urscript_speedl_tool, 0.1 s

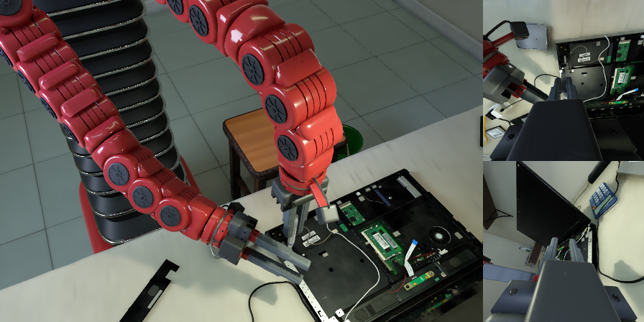R 92 652 326, 88 16 -44, -31 91 -29, 24. L 87 640 401, 0 100 -1, 90 1 44, 10. Camera 763, -1 75 66, 100 1 0

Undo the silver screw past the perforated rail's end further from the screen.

speedl(in_tool([0.001, 0.000, 0.000, 0.00, 0.00, 0.00]), a=5) # right
rq_move(179) # right
speedl(in_tool([-0.002, -0.004, -0.004, 0.01, 0.00, 2.04]), a=5) # left
rq_move(255) # left
